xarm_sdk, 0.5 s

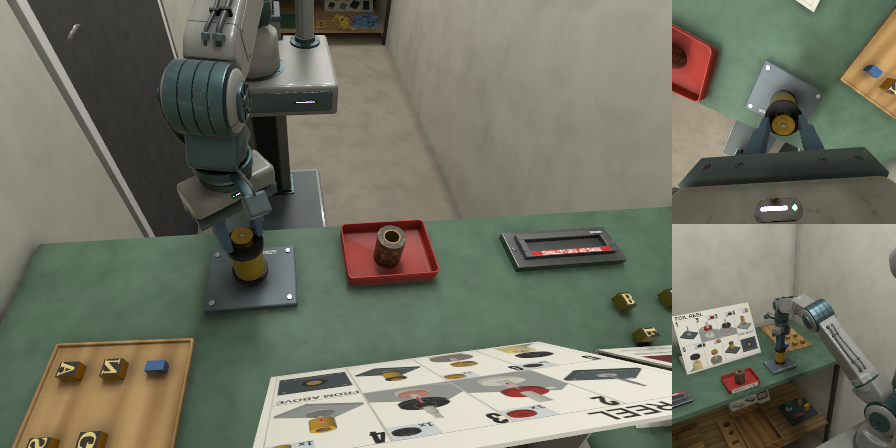R 700 -1 127, 0 0 -100, 54 -84 0, 40. Camera 1046 75 562, -63 12 -77, 13 99 4
arm.set_servo_cartesian([700.3, -0.7, 127.3, -179.8, 0.0, 32.8])
arm.set_gripper_position(309)

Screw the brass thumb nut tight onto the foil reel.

arm.set_servo_cartesian([700.0, 0.0, 126.8, -179.8, 0.0, 98.1])
